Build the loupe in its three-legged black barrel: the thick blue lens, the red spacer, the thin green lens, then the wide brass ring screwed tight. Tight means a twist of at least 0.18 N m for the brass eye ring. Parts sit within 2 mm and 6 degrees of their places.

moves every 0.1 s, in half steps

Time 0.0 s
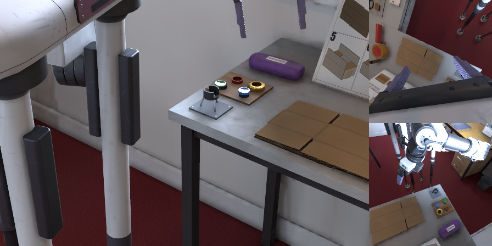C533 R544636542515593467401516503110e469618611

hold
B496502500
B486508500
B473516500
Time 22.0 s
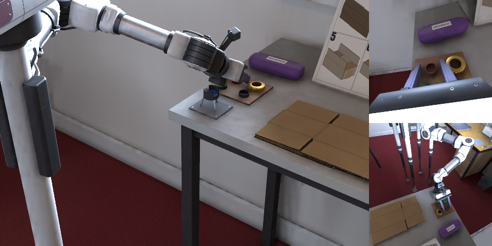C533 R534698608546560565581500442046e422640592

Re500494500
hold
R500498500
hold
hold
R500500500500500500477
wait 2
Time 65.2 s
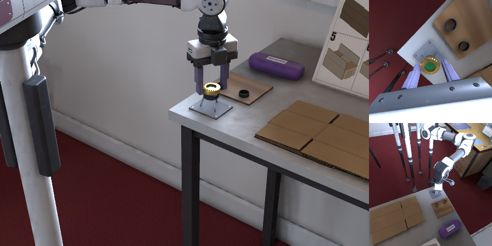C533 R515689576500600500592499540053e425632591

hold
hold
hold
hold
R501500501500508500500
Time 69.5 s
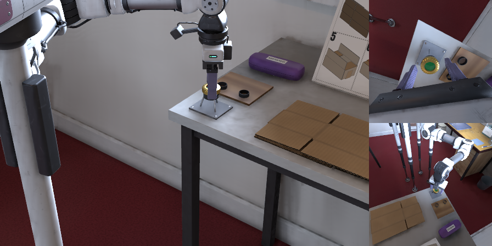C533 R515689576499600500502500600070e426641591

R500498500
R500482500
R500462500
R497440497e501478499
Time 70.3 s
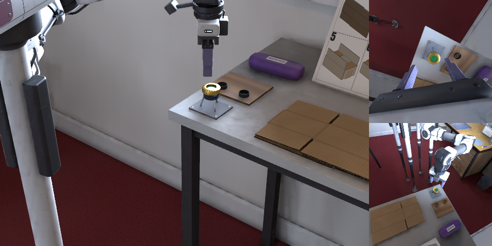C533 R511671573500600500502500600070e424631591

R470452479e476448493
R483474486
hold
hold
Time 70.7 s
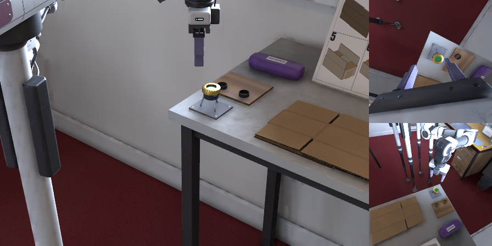C533 R507664570500600500502500600070e420624590

R500500500
hold
hold
hold
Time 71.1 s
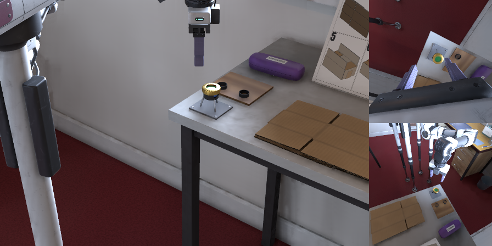C533 R507664570499600500502500600070e421625590

hold
hold
hold
hold
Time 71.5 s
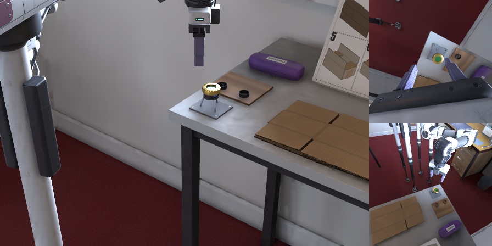C533 R507664570499600500502500600070e421625590

done
